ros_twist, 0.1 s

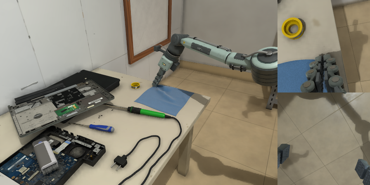R 548 90 189, 0 0 -100, 0 100 0, 116. L 670 705 22, 32 33 -89, 73 -68 0, 2. Camera -154 906 465, 85 -12 -50, -17 -98 -5

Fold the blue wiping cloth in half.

right_twist: {linear: {x: 0.000, y: 0.000, z: 0.000}, angular: {x: 0.00, y: 0.00, z: 0.00}}
right_gripper: {position: 0.116}
left_twist: {linear: {x: -0.047, y: -0.017, z: 0.060}, angular: {x: 0.04, y: -0.08, z: 0.08}}
left_gripper: {position: 0.000}
